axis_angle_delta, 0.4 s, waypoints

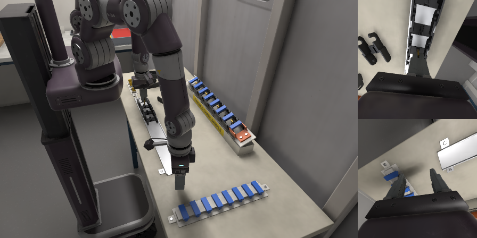R 234 -490 75, 1 1 -100, 28 96 1, 64. L 254 50 55, 0 0 -100, -100 1 0, 3. Base. Camera 50 -938 658, 30 75 -59, 93 -36 2

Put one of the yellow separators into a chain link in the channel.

right position: -1.4 -8.8 -1.5; rotation: -0.07 0.04 1.00 14.9
left position: 0.0 -0.1 -0.1; rotation: -0.66 -0.74 -0.11 0.1; gripper: 0.0
